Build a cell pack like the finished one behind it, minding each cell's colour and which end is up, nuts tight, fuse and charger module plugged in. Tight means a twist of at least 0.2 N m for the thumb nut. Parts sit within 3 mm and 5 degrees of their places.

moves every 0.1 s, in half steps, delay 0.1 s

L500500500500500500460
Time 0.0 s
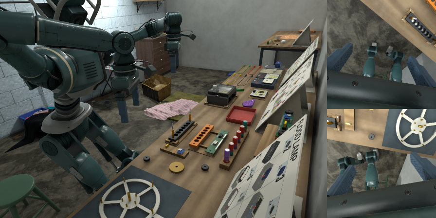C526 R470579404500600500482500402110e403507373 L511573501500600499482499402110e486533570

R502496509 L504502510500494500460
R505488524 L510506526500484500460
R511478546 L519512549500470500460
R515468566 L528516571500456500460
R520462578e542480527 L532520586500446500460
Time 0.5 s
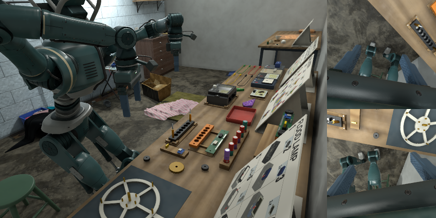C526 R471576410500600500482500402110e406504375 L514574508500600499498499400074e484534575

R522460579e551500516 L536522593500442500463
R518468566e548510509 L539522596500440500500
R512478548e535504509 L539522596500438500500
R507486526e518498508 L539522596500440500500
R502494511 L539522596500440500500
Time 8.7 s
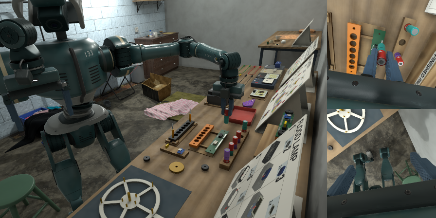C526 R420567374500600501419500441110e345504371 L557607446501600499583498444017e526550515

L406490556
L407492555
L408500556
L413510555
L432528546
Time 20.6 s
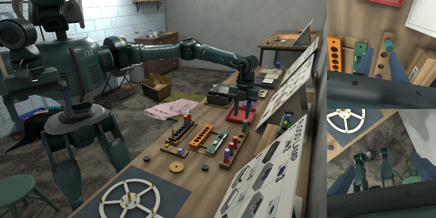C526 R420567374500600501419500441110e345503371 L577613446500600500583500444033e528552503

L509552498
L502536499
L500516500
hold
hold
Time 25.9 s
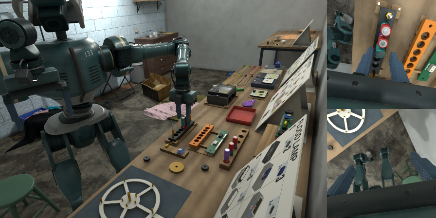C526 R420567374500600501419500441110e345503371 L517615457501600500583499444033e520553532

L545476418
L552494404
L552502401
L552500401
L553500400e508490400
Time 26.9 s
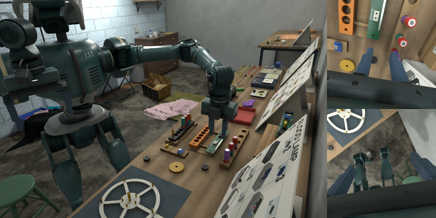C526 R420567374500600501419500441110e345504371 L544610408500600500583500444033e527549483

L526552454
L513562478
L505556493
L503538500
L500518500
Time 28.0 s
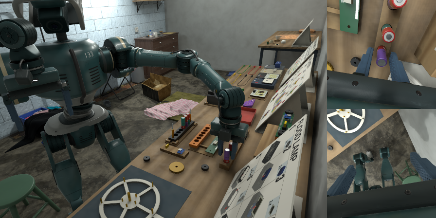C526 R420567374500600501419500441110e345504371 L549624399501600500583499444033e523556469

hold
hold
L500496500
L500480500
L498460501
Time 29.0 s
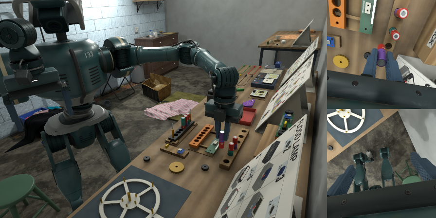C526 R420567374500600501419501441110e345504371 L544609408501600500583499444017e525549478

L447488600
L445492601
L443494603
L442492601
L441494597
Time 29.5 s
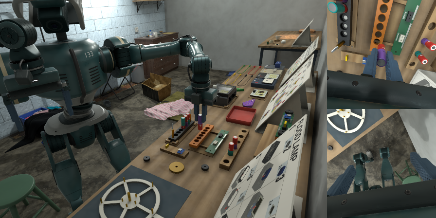C526 R420567374500600501419500441110e345504371 L529606434501600499583499444017e527548507

L436502588
L433514575
L447534552
L467552529
L484556512
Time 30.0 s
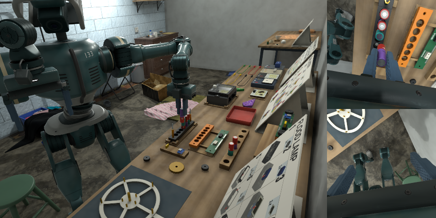C526 R420567374500600501419501441110e345504371 L514610453501600500583499444017e522551527

L494544502
L500524500e500496500
hold
hold
hold
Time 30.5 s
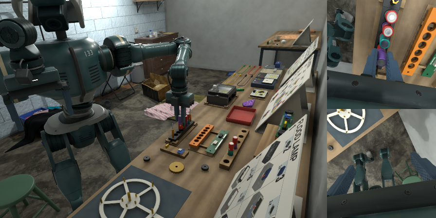C526 R420567374500600501419500441110e345503371 L513617454501600500583499444017e522552527

L501504502
L503510503
L503518503
L501520502
L500520500
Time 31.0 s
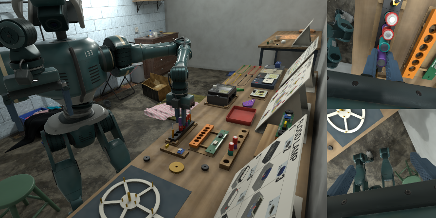C526 R420567374500600501419500441110e345503371 L513620454500600500583500444017e522552528

L500516500
L500510500
hold
hold
L500504500498500501516
hold
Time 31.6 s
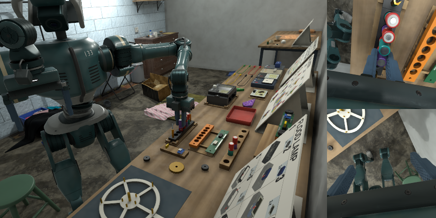C526 R420567374500600501419500441110e345503371 L513623454501600500583499444017e522553527

hold
hold
L500496500
L500482500
L503464497
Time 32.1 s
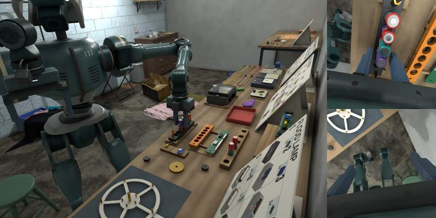C526 R420567374500600501419500441110e345503371 L513623454500600499583500444033e522553528

L512446487
L525438470
L546458446
L563484429e520486429
L571498420
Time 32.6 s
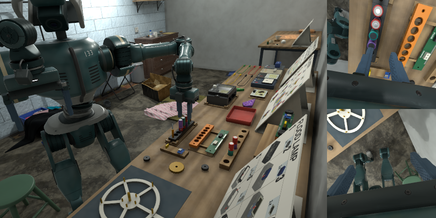C526 R420567374500600501419500441110e345503371 L519611448500600499583499444033e524551523

L572498418
L571500420
L571502420
L572502418
L572504421
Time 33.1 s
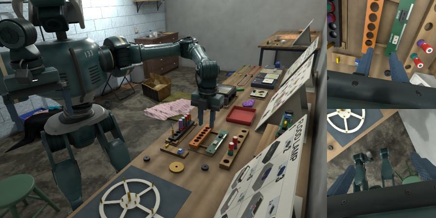C526 R420567374500600501419500441110e345503371 L538610427499600500583500444033e528549501

L566512426e492504409
L558524436e487510416
L541542456e487518437
L523558477
L509556492
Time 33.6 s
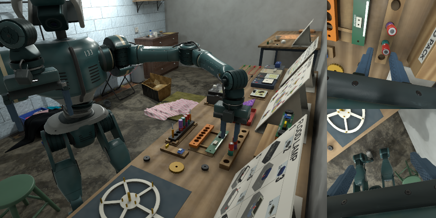C526 R420567374500600501419500441110e345503371 L553615409499600500583500444033e526551479

L502546499
L501524502
hold
L500500500
hold
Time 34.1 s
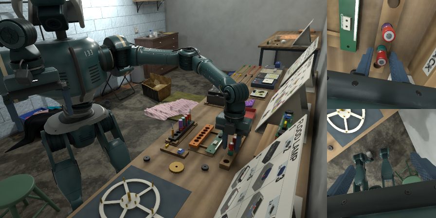C526 R420567374500600501419500441110e345503371 L555624408500600499583500444033e525555477

L500502500500500500467
hold
L500500500
hold
L500496500
L500482500
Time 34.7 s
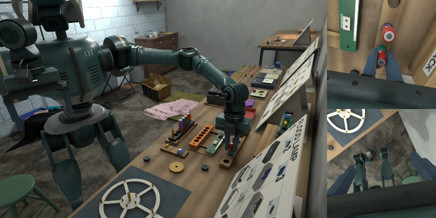C526 R420567374500600501419500441110e345503371 L555625408500600499583500444017e525556477

L498462501
L492440507
L483428517
L460440540
L439462561
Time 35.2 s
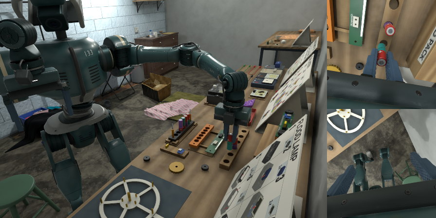C526 R420567374500600501419500441110e345503371 L553613410500600499583499444017e526551480

L428480573
L424488574501498502500
L421490574
L420490575e493494578
L421492577e491498574
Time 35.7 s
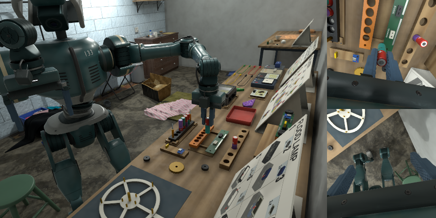C526 R420567374500600501419500441110e345503371 L535607428501600499583499445017e528548503

L420494575e487502570
L422504568
L425518560
L446534539
L470552521
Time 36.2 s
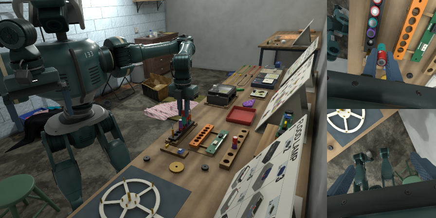C526 R420567374500600501419500441110e345504371 L514607446501600499583499445017e524549521

L488552508
L495542504
L500522500
L500508500
hold
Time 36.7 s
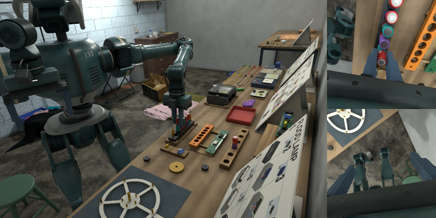C526 R420567374500600501419500441110e345504371 L510618449500600499583500445017e524552522

hold
L500504500502500499500
L501508502
L501514502
L500518500
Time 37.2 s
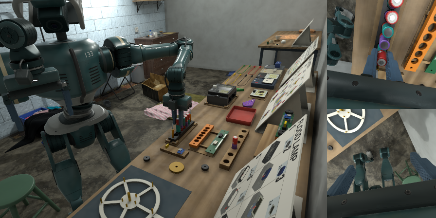C526 R420567374500600501419500441110e345504371 L510619449501600500583499445017e524552522

L499520498
L500518500
L500510500
hold
hold
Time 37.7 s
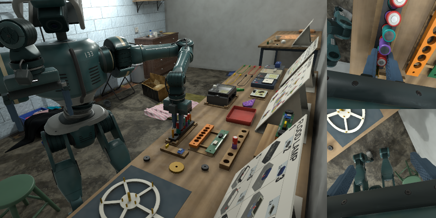C526 R420567374500600501419500441110e345504371 L510623449501600500583499445017e524553521

L500500500500500500516
hold
hold
hold
L500498500
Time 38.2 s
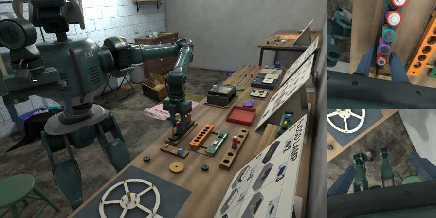C526 R420567374500600501419500441110e345504371 L510623449501600500583499445033e524553521

L500482500
L502464499
L513446491
L530438482
L555456465e507482478
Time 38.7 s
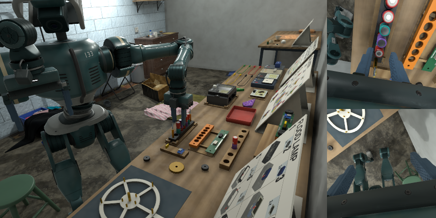C526 R420567374500600501419500441110e345504371 L512614448501600500583499445033e524552522

L578482453e510484460
L590498445
L589500444
L589498444499502498500
L590500442
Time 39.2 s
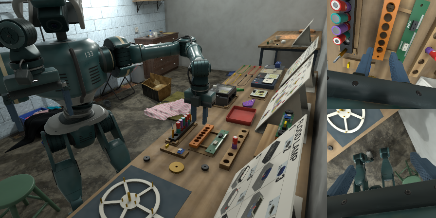C526 R420567374500600501419500441110e345504371 L533610435500600500583500444033e527549511

L593502442
L590504442
L581512447
L571526454
L550544469
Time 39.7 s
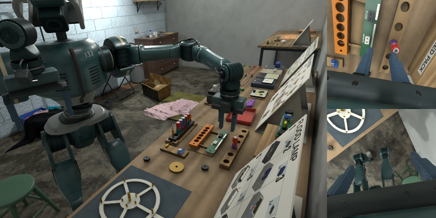C526 R420567374500600501419500441110e345504371 L556612421500600500583500444033e528549492

L528558483
L512554495
L504542499e499510490
L500524500
hold
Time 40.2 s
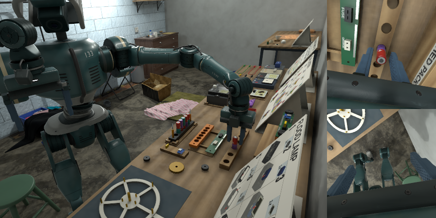C526 R420567374500600501419500441110e345504371 L561624418501600500583499444033e527555483

hold
hold
L500500500500500500467
hold
hold
hold
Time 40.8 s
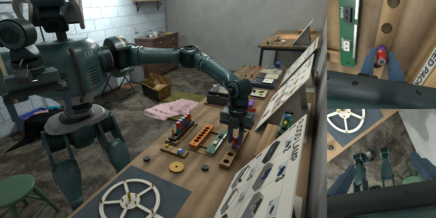C526 R420567374500600501419500441110e345504371 L561624418501600500583499444019e527555483

hold
hold
L500490500
L502472499
L497450503
L487432506
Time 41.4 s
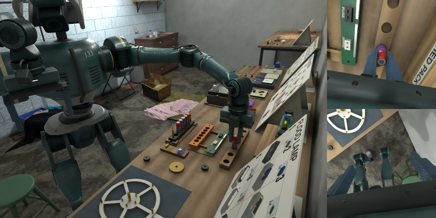C526 R420567374500600501419500441110e345504371 L561622418501600500583499444017e527554484

L463434516
L434450528
L414470541
L403482547
L402488549
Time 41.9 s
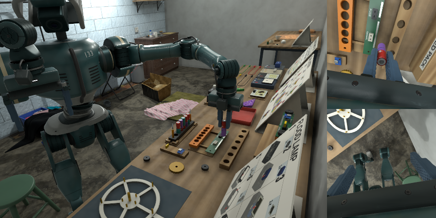C526 R420567374500600501419500441110e345504371 L549608423502600500583498444017e528548496

L400490547
L400490547
L399492546e494494542
L403500547
L409510551
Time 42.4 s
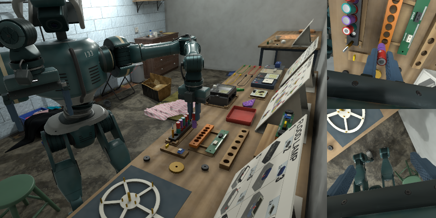C526 R420567374500600501419500441110e345504371 L522605435502600499583498444017e527547510

L429528543
L456546528
L481556514
L494550505
L498534501
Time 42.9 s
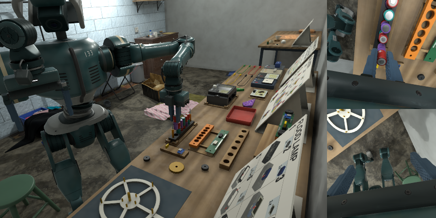C526 R420567374500600501419500441110e345503371 L507613444501600500583499444017e526550516

hold
L500502500
hold
hold
L501504502
L503510503500500503500
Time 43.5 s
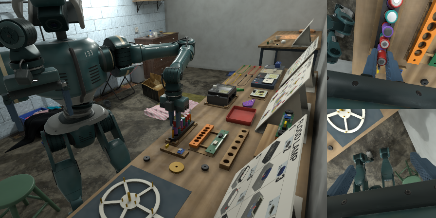C526 R420567374500600501419500441110e345503371 L507617444501600500583499444017e526551516

L501516504
L500520503
L500520500
L500518500
L500510500
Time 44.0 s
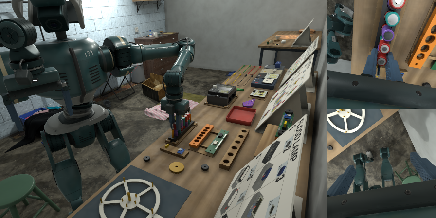C526 R420567374500600501419500441110e345503371 L507622445500600499583500444017e526552516

L500504500
hold
hold
L500502500500500500516
hold
hold
